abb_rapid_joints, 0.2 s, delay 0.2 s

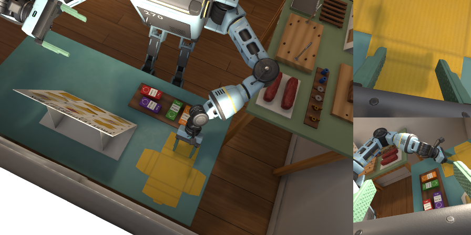R joints 109 34 -33 80 -56 87 -17, 533 -141 490, -6 94 -33, 95 -5 -30, 110. L joints 115 51 -110 97 -129 46 63, 636 303 45, 59 -3 -80, -5 -100 0, 70. Torso joints 398. Base. Camera 904 273 1069, -38 -5 -93, -34 94 9
T_ROB_R: MoveAbsJ [109.3,34.0,-32.9,79.9,-56.4,87.2,-16.8], vmax, fine, tool0;
T_ROB_R: g_MoveTo 110.0;
T_ROB_L: MoveAbsJ [114.7,51.3,-109.8,96.6,-129.4,46.0,63.4], vmax, fine, tool0;
T_ROB_L: g_MoveTo 70.2;
Set_torso [398.2];
Set_base [0.0,0.0,0.0];

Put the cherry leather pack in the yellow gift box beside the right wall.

T_ROB_L: MoveAbsJ [117.7,55.7,-108.9,105.0,-128.0,49.0,60.8], vmax, fine, tool0;
T_ROB_L: g_MoveTo 73.2;
